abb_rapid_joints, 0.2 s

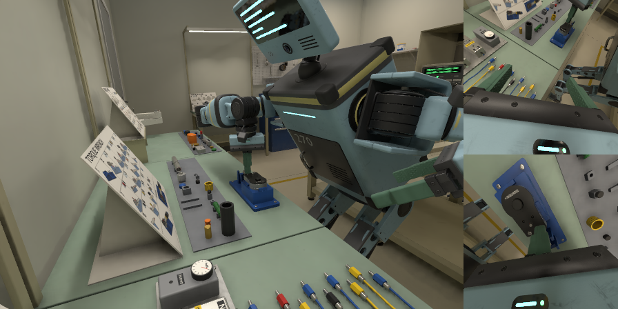R joints 115 22 -81 128 -90 100 34, 340 -49 87, 0 -1 -100, 95 -30 0, 0. L joints 135 127 -88 128 140 -78 -64, 274 405 195, 34 -75 -58, -91 -41 -1, 110. Torso joints 330. Base. Camera 631 651 368, -31 -91 -28, -94 34 -6
T_ROB_R: MoveAbsJ [115.5,21.5,-80.5,128.1,-90.4,99.8,33.8], vmax, fine, tool0;
T_ROB_R: g_MoveTo 0.0;
T_ROB_L: MoveAbsJ [134.7,126.8,-88.3,127.9,140.3,-78.2,-64.0], vmax, fine, tool0;
T_ROB_L: g_MoveTo 110.0;
Set_torso [329.9];
Set_base [0.0,0.0,0.0];

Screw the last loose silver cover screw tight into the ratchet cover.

T_ROB_R: MoveAbsJ [114.9,21.6,-80.8,128.2,-91.1,99.7,43.4], vmax, fine, tool0;
T_ROB_L: MoveAbsJ [134.7,126.7,-88.3,127.9,140.3,-78.2,-64.0], vmax, fine, tool0;
